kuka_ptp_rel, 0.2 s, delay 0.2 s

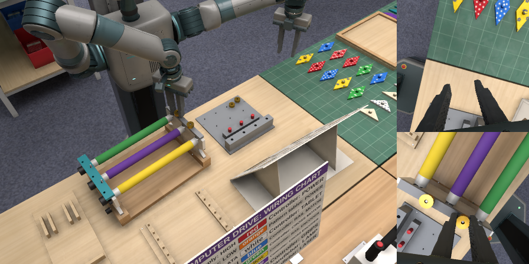R joints 145 11 -124 119 -43 55 133, 430 -12 1025, 0 1 -100, -85 -53 0, 23. L joints 121 83 -89 117 110 -116 -21, 397 499 1060, 0 0 -100, 87 50 0, 45. Torso joints 601. Base. Camera 1224 -318 1902, -58 28 -76, 49 87 -6

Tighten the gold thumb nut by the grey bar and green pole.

R: GRIP(34.2)
